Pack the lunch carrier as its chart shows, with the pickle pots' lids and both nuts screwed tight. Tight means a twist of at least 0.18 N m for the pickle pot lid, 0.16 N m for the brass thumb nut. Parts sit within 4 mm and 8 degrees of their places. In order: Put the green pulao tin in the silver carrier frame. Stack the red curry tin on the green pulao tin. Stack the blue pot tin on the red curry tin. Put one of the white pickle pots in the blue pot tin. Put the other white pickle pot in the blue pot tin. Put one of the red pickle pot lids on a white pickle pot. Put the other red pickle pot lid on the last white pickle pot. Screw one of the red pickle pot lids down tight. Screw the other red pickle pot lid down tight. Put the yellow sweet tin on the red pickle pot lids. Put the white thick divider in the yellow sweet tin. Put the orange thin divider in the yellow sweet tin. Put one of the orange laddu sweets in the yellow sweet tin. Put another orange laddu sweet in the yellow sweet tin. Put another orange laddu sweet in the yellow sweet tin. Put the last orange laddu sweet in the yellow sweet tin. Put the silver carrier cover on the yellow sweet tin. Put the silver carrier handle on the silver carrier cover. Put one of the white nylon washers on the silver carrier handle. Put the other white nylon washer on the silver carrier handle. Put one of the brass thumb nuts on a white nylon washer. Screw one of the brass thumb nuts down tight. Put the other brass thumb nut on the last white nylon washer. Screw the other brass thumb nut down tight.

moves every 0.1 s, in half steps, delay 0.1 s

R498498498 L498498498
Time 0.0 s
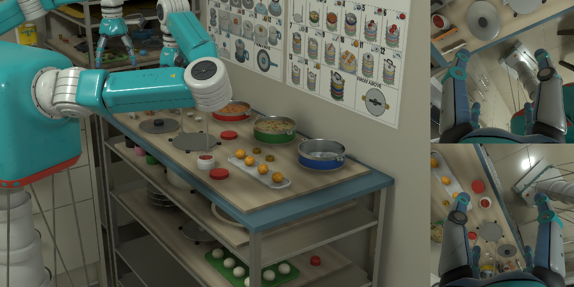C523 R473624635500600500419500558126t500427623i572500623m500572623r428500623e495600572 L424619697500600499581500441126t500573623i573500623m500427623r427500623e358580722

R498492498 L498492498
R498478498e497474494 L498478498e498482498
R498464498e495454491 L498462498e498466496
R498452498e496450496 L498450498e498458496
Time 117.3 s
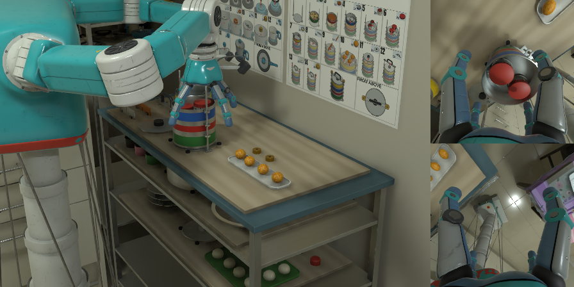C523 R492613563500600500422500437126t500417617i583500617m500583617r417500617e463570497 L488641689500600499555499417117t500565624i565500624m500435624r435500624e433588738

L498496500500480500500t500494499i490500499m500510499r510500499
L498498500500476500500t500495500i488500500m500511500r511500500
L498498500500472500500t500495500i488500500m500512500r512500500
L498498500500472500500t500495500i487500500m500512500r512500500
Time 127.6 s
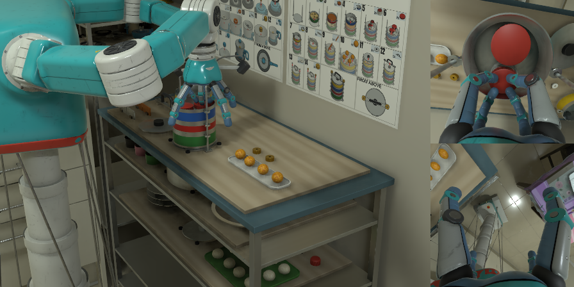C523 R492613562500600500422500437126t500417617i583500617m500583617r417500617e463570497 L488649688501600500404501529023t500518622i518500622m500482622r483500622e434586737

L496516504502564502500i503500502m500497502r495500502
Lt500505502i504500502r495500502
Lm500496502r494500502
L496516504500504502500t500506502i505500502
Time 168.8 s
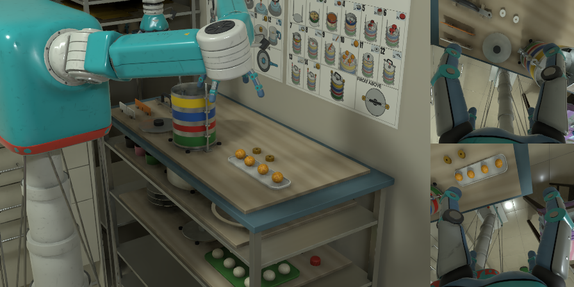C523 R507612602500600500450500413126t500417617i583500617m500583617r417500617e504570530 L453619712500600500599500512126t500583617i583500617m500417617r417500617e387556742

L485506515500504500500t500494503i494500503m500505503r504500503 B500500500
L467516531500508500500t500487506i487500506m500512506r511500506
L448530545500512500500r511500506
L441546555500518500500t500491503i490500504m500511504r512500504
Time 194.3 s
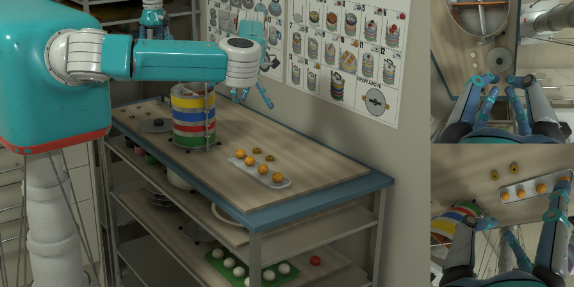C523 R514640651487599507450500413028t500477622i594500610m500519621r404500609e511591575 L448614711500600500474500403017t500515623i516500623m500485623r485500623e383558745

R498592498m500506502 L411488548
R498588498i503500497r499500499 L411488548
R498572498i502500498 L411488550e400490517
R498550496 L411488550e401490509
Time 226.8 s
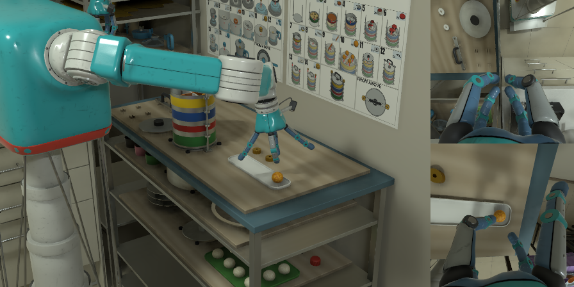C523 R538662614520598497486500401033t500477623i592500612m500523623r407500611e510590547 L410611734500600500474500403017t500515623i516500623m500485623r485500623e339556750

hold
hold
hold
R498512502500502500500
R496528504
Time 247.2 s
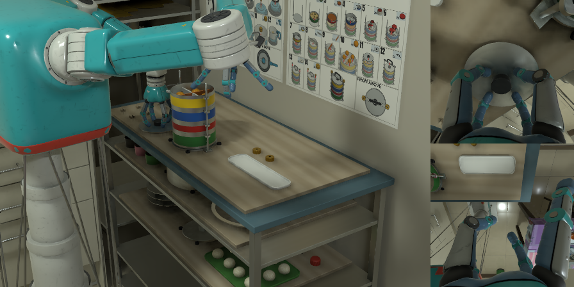C523 R507612602501600500477500403030t500478623i596500609m500522623r410500614e502565529 L451678720500600500550500413053t500533623i534500623m500467623r466500623e390591743

L498494500m500511500
L498480500t500489500i488500500m500512500r512500500
L500462500t500495498i493500498m500507498r507500498
L500456500t500490495i485500493m500515493r515500493
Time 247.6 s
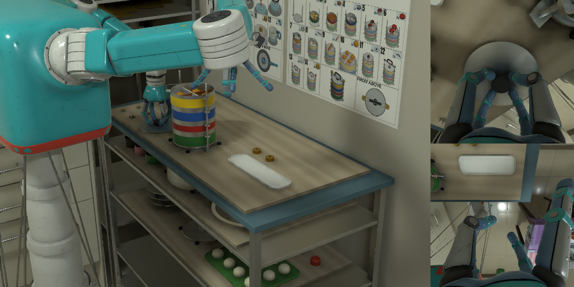C523 R507612602501600500477500403030t500478623i596500609m500522623r410500614e502565529 L451675720500600500550500413030t500521623i522500623m500478623r478500623e390589744

L498460498t500486493i480500490m500520490r520500490
L498474498t500486494i481500491m500519491r519500491
Lt500506503i507500504m500493504r493500504
Lt500503502i501500502m500499502r499500502
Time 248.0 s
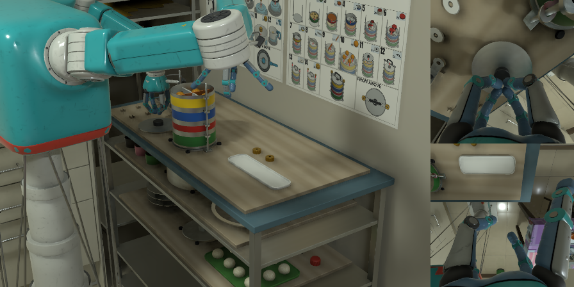C523 R507612602501600500477500403030t500478623i596500609m500522623r410500614e502565529 L451669720499600500550500413003t500509617i506500616m500493616r494500616e389586745

Lt500509505i511500506m500489506r489500506
Lt500509503i512500504m500488504r488500504
Lt500518503i521500504m500480504r479500504
Lt500516501i518500502m500482502r482500502
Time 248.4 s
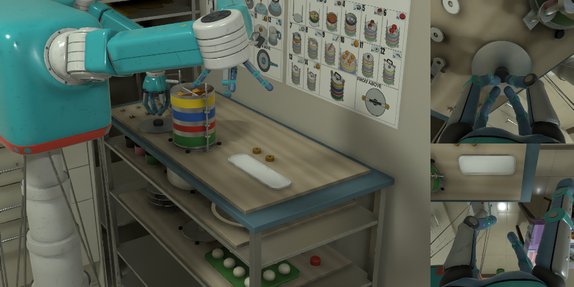C523 R507612602501600500477500403030t500478623i596500609m500522623r410500614e502565529 L451669720499600500550500413024t500520623i518500622m500482622r482500622e389586745

Li513500500m500487500r487500500
hold
Lt500502500
Lm500499500
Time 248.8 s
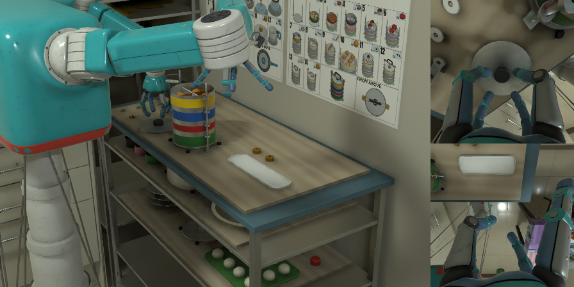C523 R507612602501600500477500403030t500478623i596500609m500522623r410500614e502565529 L451669720499600500550500413053t500533623i533500623m500467623r467500623e389586745

hold
hold
L498514500
L498534500500500498500
L498540500
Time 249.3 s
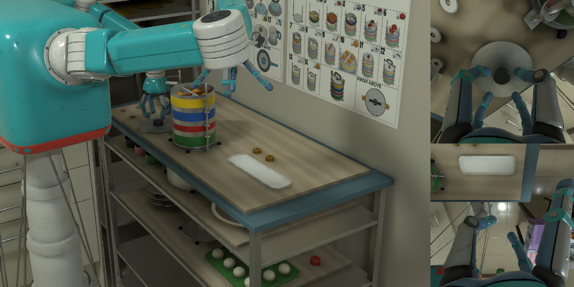C523 R507612602501600500477500403030t500478623i596500609m500522623r410500614e502565529 L451673720500600500550500413054t500534623i534500623m500466623r466500623e389589744

L498532500
L498518500
hold
L498500500
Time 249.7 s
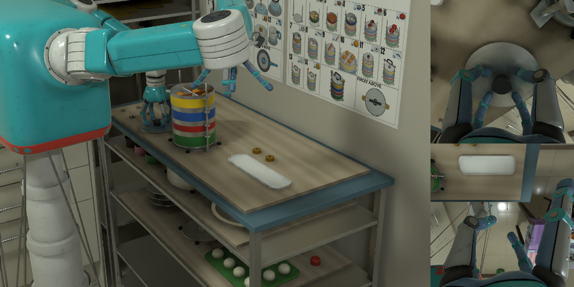C523 R507612602501600500477500403030t500478623i596500609m500522623r410500614e502565529 L451678720500600500550500413054t500534623i534500623m500466623r466500623e390592743

hold
Lt500496500i496500500m500504500r503500500
Lt500488500i489500500m500512500r511500500
L498496500i489500500
L498482500t500488500i488500500m500512500r511500500
L498464500t500494500i495500500m500505500r505500500
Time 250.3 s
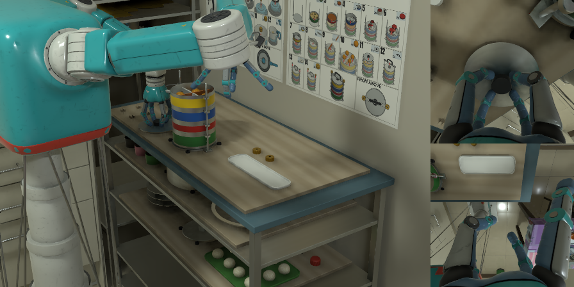C523 R507612602501600500477500403030t500478623i596500609m500522623r410500614e502565529 L450677720500600500550500413033t500523623i524500623m500477623r476500623e390591744

L500456498t500496500i495500500m500505500r505500500
R498496498 L498460498t500496498i495500498m500505498r504500498
L498474500t500490495i485500493m500515493r514500494
L500488500t500501500i499500500m500501500r502500500
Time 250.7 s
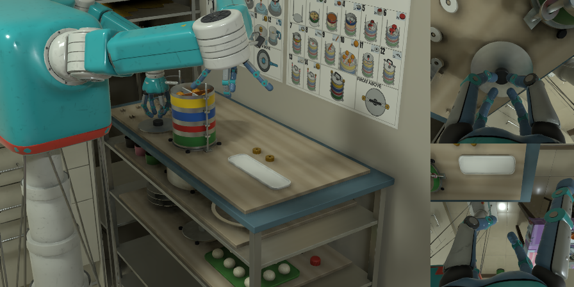C523 R507612602501600500477500403030t500478623i596500609m500522623r410500614e502565529 L450670720500600500550500413019t500516622i517500621m500483622r482500621e388587745

Lt500502502r499500502
Lt500505503
Lt500507501i508500502m500492502r493500502
Lt500514500i514500501m500485501r486500501
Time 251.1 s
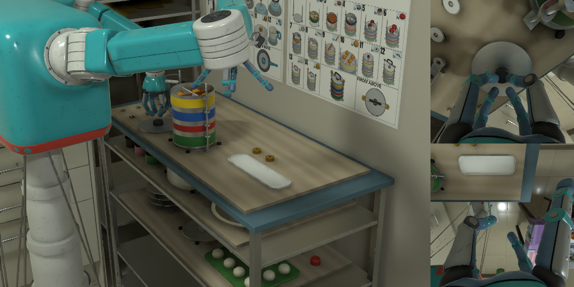C523 R507612602501600500477500403030t500478623i596500609m500522623r410500614e502565529 L451669720500600500550500413024t500519623i519500623m500482623r481500623e389587745

Lt500514500i514500500m500486500r486500500
Li511500500
hold
hold
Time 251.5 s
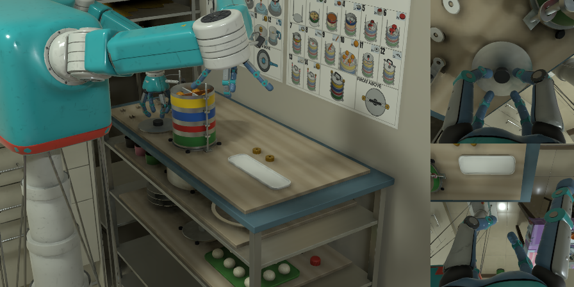C523 R507612602501600500477500403030t500478623i596500609m500522623r410500614e502565529 L451670720500600500550500413051t500533623i532500623m500468623r468500623e389587745

hold
hold
L498518500
L496538500
L496542500
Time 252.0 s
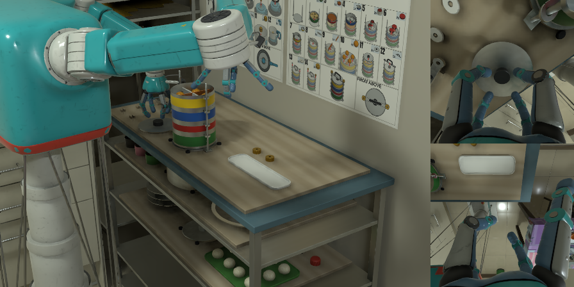C523 R507612602501600500477500403030t500478623i596500609m500522623r410500614e502565529 L450673720500600500550500413052t500533623i533500623m500468623r467500623e389589744

L498532500502500500500
L498516498
L498506500
hold
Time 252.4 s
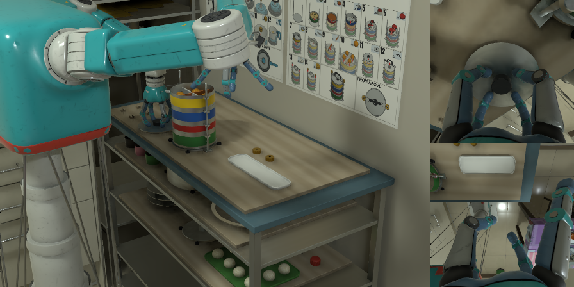C523 R507612601501600500477500403030t500478623i596500609m500522623r410500614e502565529 L450678720500600501550500413051t500532623i533500623m500468623r468500623e390592743

hold
Lt500492500i492500500m500508500r507500500
Lt500488500i488500500m500512500r511500500
hold
Lt500494500i495500500m500505500r506500500
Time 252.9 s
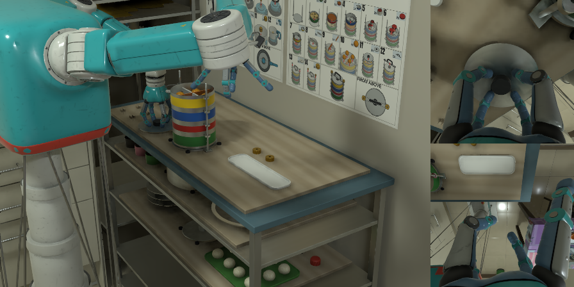C523 R507612601501600500477500403030t500478623i596500609m500522623r410500614e502565529 L451678719500600500550500413038t500525623i526500623m500474623r474500623e390592743

Lt500496498i492500497m500508497r507500498
Lt500492496i486500493m500515493r513500494
Lt500488494i481500490m500520490r518500491
L496502500
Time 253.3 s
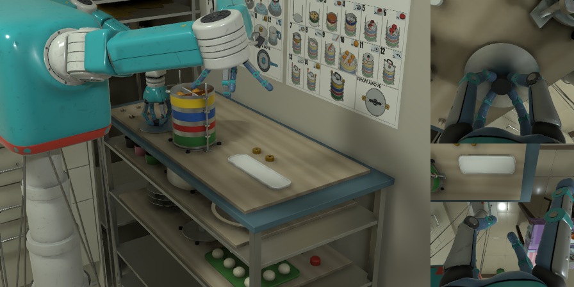C523 R507612602501600500477500403030t500478623i596500609m500522623r410500614e502565529 L451678720500600501550500413029t500520622i521500622m500478622r479500622e390592743

L496498500i483500492
L496496500t500490496r515500493
L498492500m500518492
L498488500
L498486500
L500484500
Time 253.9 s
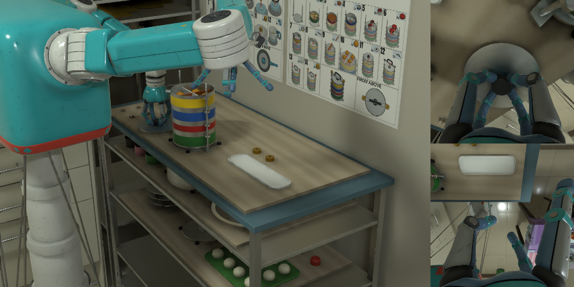C523 R507612602501600500477500403030t500478623i596500609m500522623r410500614e502565529 L450677720500600501550501413028t500520622i521500622m500478622r479500621e390591744

L500482500
L498480498
L498480498
L500478498
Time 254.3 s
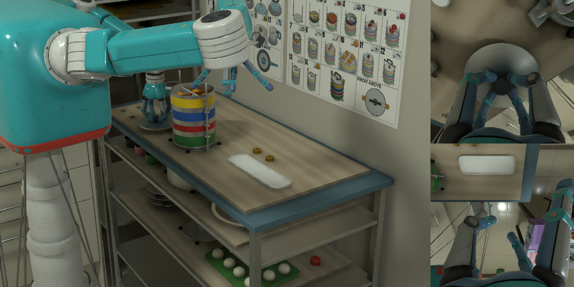C523 R507612602501600500477500403030t500478623i596500609m500522623r410500614e502565529 L450674720500600501550501413028t500520622i521500622m500478622r479500621e389589744

L500478500
L498478500
L498482500
L500488498
